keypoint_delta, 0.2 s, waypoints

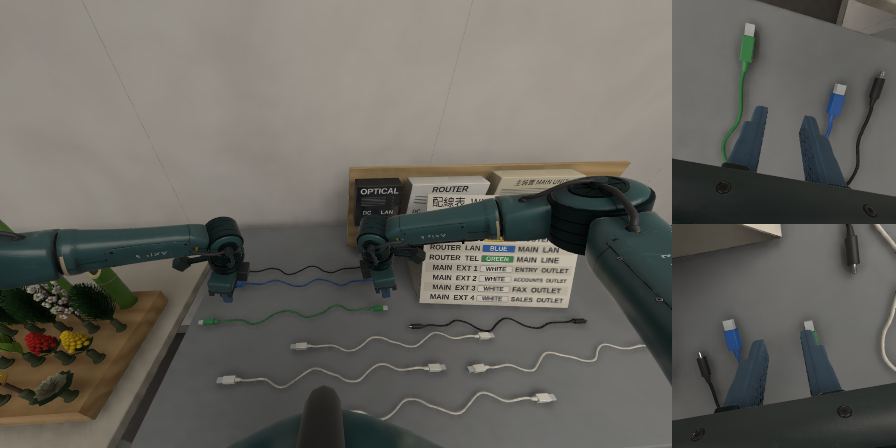R 127 482 373, 25 96 13, 7 11 -99, 31. L -270 480 357, -25 96 11, -4 -12 99, 31. Base. Camera 1334, 0 60 80, 100 0 0

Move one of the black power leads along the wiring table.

R494494542480501509479505510 L471494539518501509518505510 B500500500
